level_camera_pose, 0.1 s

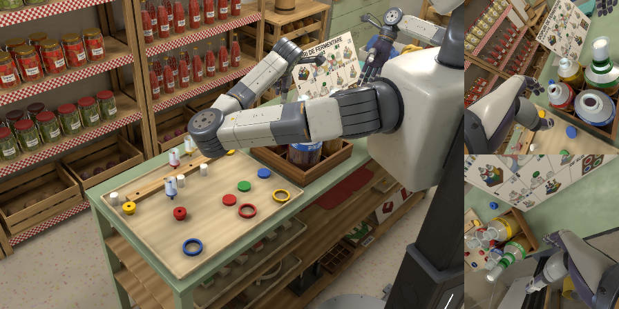R 489 694 1408, -48 33 -81, -1 92 39, 96, tips 15 -12 123, 21 106 124, 4 106 125, -13 107 122, -28 104 102. L 161 673 1191, 0 100 0, 3 0 -100, 63, tips 15 -7 125, 24 -86 125, 7 -86 125, -10 -40 66, -21 -39 60. Base. Camera 963, 0 61 80, 100 0 0
R622673602452533419499592539096t500500500i500500500m500500500r500500500l500500500 L540668548500600500503500400063t500500500i500500500m500500500r500500500l500500500 B500500500

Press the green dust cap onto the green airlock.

R622673602452534419499592539096 L532675542500600500503500400063
